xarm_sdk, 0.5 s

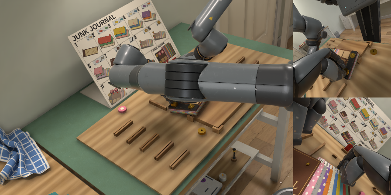R 574 -58 828, 7 -1 -100, 99 -14 7, 0, tips 24 44 80, 24 48 124, 6 43 75, -13 40 67. L 541 103 867, -13 3 -99, 59 80 -5, 3, tips 16 -39 122, 25 -59 124, 6 -58 125, -13 -42 57. Base. Camera 58 866 1581, 49 -63 -61, -84 -52 -14
right.set_servo_cartesian([574.2, -57.5, 827.9, 176.0, 0.3, 82.1])
right.set_gripper_position(0)
right.move_thumb(23.8, 43.9, 80.5)
right.move_index(23.5, 47.7, 124.0)
right.move_middle(5.6, 43.5, 75.1)
right.move_ring(-13.1, 40.0, 66.8)
left.set_servo_cartesian([541.1, 103.1, 867.5, -176.9, -6.8, 143.3])
left.set_gripper_position(29)
left.move_thumb(16.1, -38.8, 122.3)
left.move_index(24.6, -58.7, 124.0)
left.move_middle(5.6, -58.3, 125.4)
left.move_ring(-13.4, -41.8, 57.3)
base.move(0.0, 0.0, 0.0)

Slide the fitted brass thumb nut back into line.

right.set_servo_cartesian([574.2, -57.5, 828.0, 176.0, 0.3, 82.1])
right.move_thumb(23.7, 44.1, 80.3)
right.move_index(23.3, 47.3, 124.1)
right.move_middle(5.6, 43.5, 75.0)
right.move_ring(-12.7, 40.0, 67.6)
left.set_servo_cartesian([551.8, 97.9, 876.3, -175.3, -8.4, 145.0])
left.set_gripper_position(86)
left.move_thumb(17.1, -32.7, 124.3)
left.move_index(24.6, -59.9, 124.2)
left.move_middle(5.6, -59.3, 124.4)
left.move_ring(-13.3, -40.2, 67.0)
